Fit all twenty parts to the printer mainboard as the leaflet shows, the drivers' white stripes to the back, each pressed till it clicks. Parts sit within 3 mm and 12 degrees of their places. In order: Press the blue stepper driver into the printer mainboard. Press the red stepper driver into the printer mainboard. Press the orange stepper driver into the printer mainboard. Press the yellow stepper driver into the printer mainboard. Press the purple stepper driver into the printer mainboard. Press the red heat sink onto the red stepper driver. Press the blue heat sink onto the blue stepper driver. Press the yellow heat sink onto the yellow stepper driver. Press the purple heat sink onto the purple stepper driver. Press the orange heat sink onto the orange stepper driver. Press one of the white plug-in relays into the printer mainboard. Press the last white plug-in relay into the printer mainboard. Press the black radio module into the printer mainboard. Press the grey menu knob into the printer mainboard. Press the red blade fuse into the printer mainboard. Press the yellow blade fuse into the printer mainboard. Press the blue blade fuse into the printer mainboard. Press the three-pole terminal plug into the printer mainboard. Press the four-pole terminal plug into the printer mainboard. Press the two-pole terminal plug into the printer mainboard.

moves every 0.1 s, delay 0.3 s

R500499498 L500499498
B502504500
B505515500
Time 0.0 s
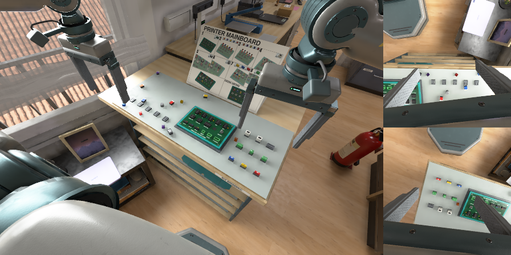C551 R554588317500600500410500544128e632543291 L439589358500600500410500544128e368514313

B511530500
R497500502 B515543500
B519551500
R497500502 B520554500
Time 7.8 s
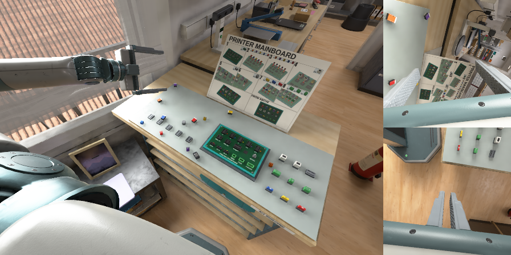C551 R614588260500600499558500582013e667539197 L480593401572536559499415553128e361551316

L550463441567542508500
L543475434568542509500
L534490432568541509500
L525503432567540508500e518512522
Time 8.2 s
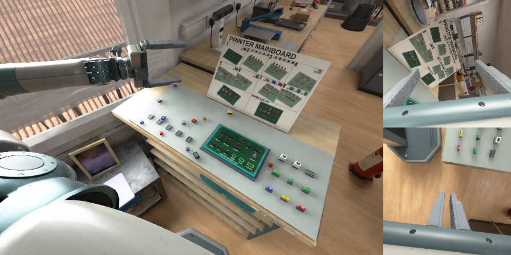C551 R614588260500600499558500582013e667539197 L498580390591513540517402495128e364558321

L516516435565540508500e518509522
L507527442563540508500e517507521
L499537450561540508500e518507521
L491544460559539509500e520506521
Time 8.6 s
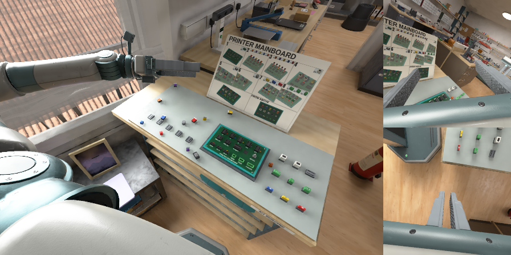C551 R614588260500600499558500582013e667539197 L511575367600509497502444417128e369563327

L485550471556539510500e520504521
L479552483553539511500e520502521
L474552494549538512500e521501521
L470550505546537513500e521501520
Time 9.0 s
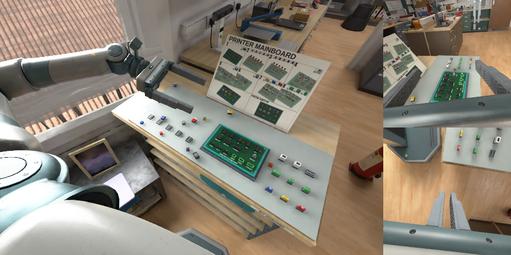C551 R614588260500600499558500582013e667539197 L511587351590531468464506407128e374564334

L468546514542536514500e519498519
L466541521539534515500
L465535528536532516500
L465528532532530516500
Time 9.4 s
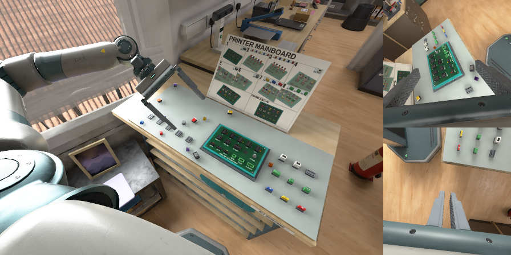C551 R614588260500600499558500582013e667539197 L503603349568562459428542445128e380565339

L465521535529527516500
L467515536525525516500
L468510535523522516500
L471505534520520516500
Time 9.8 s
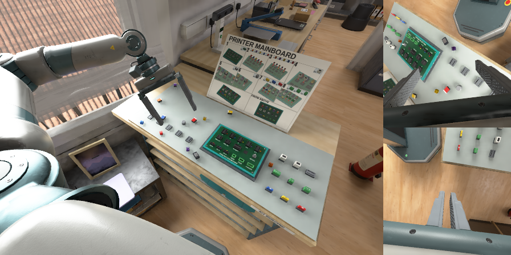C551 R614588260500600499558500582013e667539197 L492615358542585469409541492128e385564345

L473502531517517515500
L476499528515514514500
L480497525512512512500
L483495521510510510500
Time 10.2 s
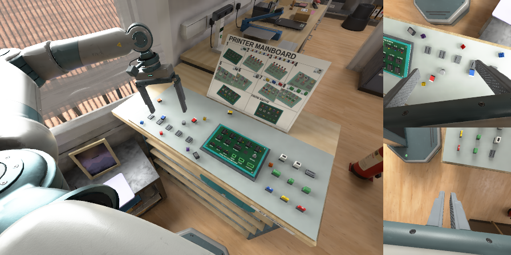C551 R614588260500600499558500582013e667539197 L482618370520597484406523524128e389563348

L486495517508508509500
L489496513506506507500
L493497508504504505500
L496498504
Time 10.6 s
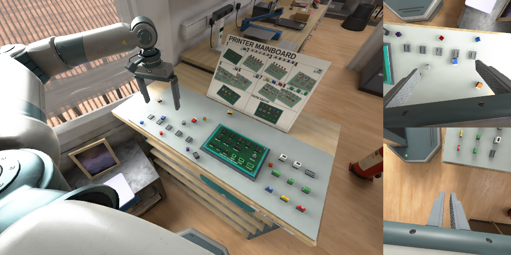C551 R614588260500600499558500582013e667539197 L475618378506600495408507538128e392561350

hold
hold
hold
hold
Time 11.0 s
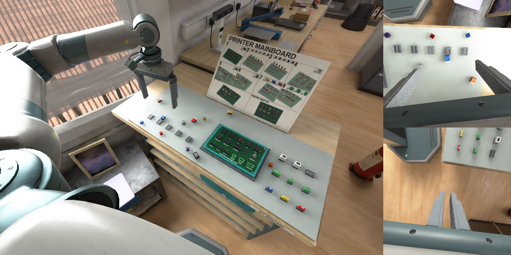C551 R614588260500600499558500582013e667539197 L473617381500600499410500543128e394561352

hold
L499498499
L499498498
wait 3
L500499499500500500460
L500496499500500500460
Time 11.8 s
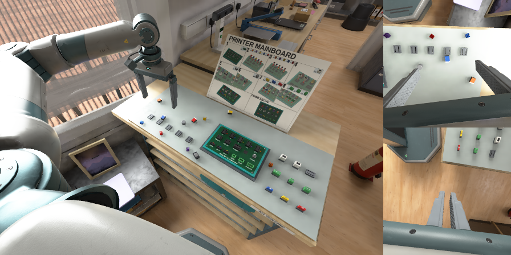C551 R614588260500600499558500582013e667539197 L473617381500600500410500543128e394560352

L500493499500500500460
L499495500
L499503500
L499521500501500500460
L499538499501500500460
L499549499501500500460
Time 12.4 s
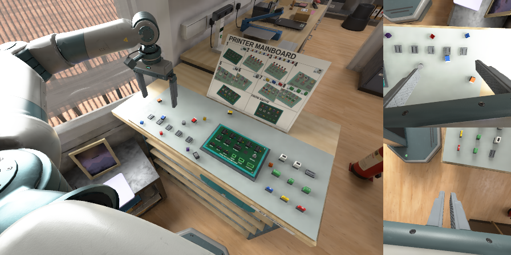C551 R614588260500600499558500582013e667539197 L473616381500600500410500543127e394560352

L499551499500500500465
L499541499
L500528499
L500514499
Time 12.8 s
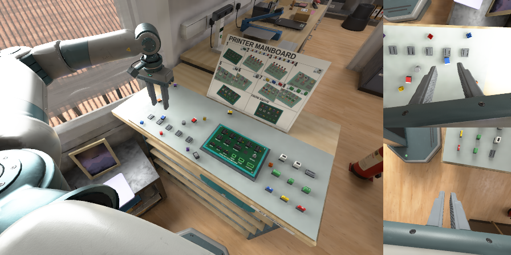C551 R614588260500600499558500582013e667539197 L473625381500600500410500543047e393564351

hold
hold
hold
hold
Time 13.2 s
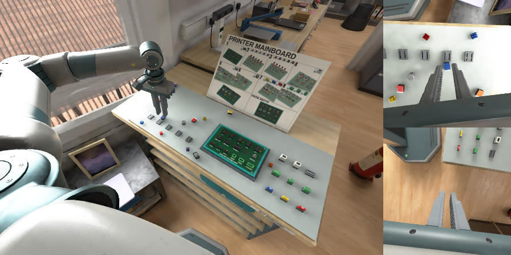C551 R614588260500600499558500582013e667539197 L473636381500600500410500543023e394568350

L500504500
L500508500500501500500
L500512500
L500513500
L500510500
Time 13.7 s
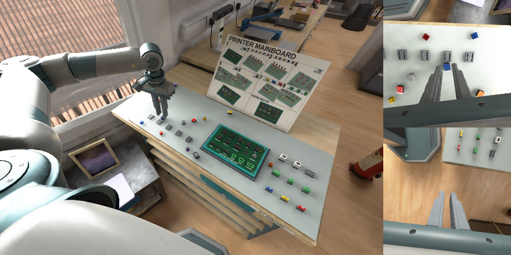C551 R614588260500600499558500582013e667539197 L473637381500600500410500543023e393568350

L500506500501500499477
Le500499500
hold
L499499499500500500500
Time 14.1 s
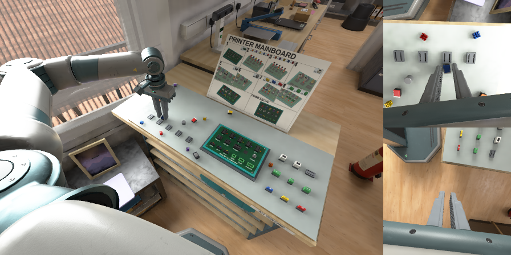C551 R614588260500600499558500582013e667539197 L473641381500600500410500544023e394570350

hold
L499496499
L501491499
R499499499 L506482497
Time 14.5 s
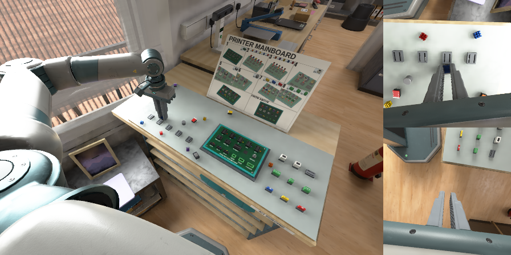C551 R614588260500600499558500582013e667539197 L473642381500600500410500544015e394570350

L514474494500501500500
L530473488500502500500
L546478481500504500500
L561486476500504500500
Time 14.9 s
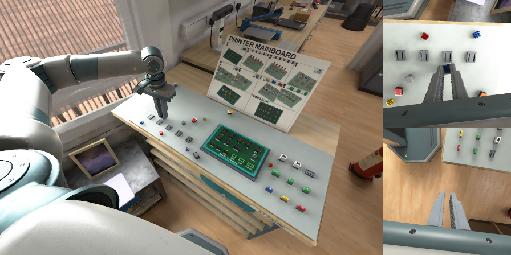C551 R614588260500600499558500582013e667539197 L474639381500600500410500543015e394569350

L568493473500505500500e561505529
L572497472500505500500
L573498471500505500500
L573499470500505499500
